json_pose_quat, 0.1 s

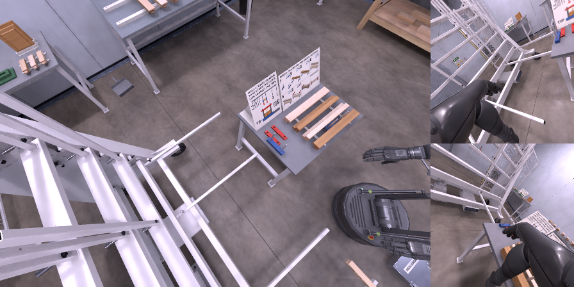R 465 -200 243, 25 0 -97, 97 0 25, 96, tips 15 -12 123, 21 106 124, 4 106 125, -13 107 122, -28 104 102. L 457 199 244, 25 0 -97, -97 0 -25, 96, tips 15 12 123, 21 -106 124, 4 -106 125, -13 -107 122, -28 -104 102. Base. Camera 1253 193 1255, 10 -37 -92, -99 -13 -6
{"right": {"position": [0.465, -0.200, 0.243], "rotation": [0.088, 0.701, 0.703, 0.088], "gripper": 0.096, "thumb": [0.015, -0.012, 0.123], "index": [0.021, 0.106, 0.124], "middle": [0.004, 0.106, 0.125], "ring": [-0.013, 0.107, 0.122], "little": [-0.028, 0.104, 0.102]}, "left": {"position": [0.457, 0.199, 0.244], "rotation": [0.089, -0.700, 0.703, -0.089], "gripper": 0.096, "thumb": [0.015, 0.012, 0.123], "index": [0.021, -0.106, 0.124], "middle": [0.004, -0.106, 0.125], "ring": [-0.013, -0.107, 0.122], "little": [-0.028, -0.104, 0.102]}, "base": [0.000, 0.000, 0.000]}

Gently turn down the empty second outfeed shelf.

{"right": {"position": [0.465, -0.199, 0.243], "rotation": [0.088, 0.701, 0.703, 0.087]}, "left": {"position": [0.457, 0.199, 0.243], "rotation": [0.089, -0.700, 0.703, -0.088]}, "base": [0.019, 0.057, -0.082]}
